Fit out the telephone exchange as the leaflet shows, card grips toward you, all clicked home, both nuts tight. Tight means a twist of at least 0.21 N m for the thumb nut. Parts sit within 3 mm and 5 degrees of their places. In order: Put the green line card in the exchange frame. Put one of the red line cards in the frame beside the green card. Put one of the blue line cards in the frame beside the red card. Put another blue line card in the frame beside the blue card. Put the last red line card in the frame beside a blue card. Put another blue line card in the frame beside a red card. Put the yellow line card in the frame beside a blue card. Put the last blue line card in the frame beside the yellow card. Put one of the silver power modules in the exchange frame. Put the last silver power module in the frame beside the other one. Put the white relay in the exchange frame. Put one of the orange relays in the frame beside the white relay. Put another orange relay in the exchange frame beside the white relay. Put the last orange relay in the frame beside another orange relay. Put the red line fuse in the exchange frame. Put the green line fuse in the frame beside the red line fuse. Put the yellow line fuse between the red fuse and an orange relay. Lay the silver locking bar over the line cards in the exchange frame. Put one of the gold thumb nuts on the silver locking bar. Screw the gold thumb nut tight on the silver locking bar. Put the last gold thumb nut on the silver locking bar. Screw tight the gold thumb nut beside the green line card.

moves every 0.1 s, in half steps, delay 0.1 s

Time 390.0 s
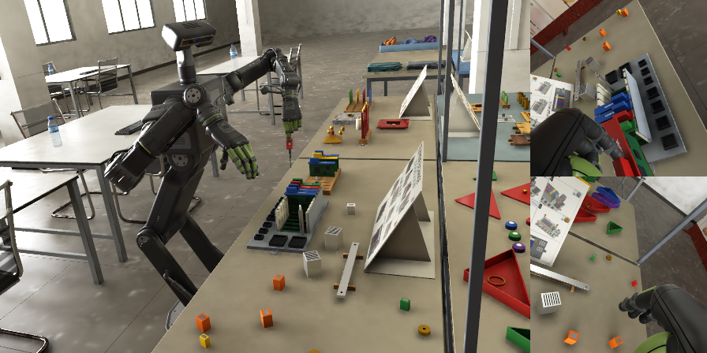C521 R470602537500600500579500438096t515488623i521606624m504606625r487607622l472604602e390599543 L508624674498600506494494600020t515478624i515431625m507455563r490457556l478458551e503555766

L495498415501448498500e543468403
L495498413498448499500
L497498410498444499500
L496496407499442497500
L492496405499442497500
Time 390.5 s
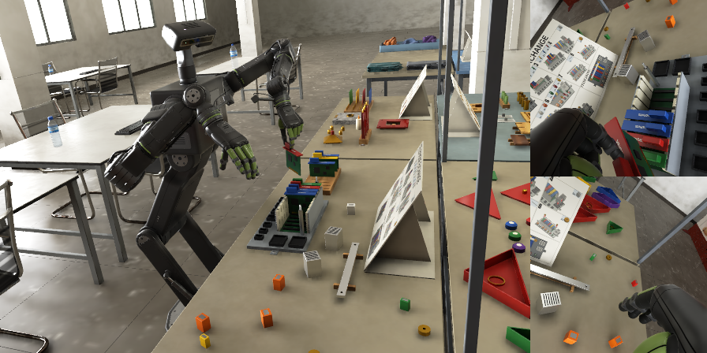C521 R470602537500600500579500438096t515488623i521606624m504606625r487607622l472604602e390599544 L507624650495600505447493585020t515478624i515431625m507455563r490457556l478458551e513548735

L491498407498444499500e498484360
L493498408500444500500e487488362
L494500411500444500500e476498366
L494510417498446499500
L495522430498456499500e482536399
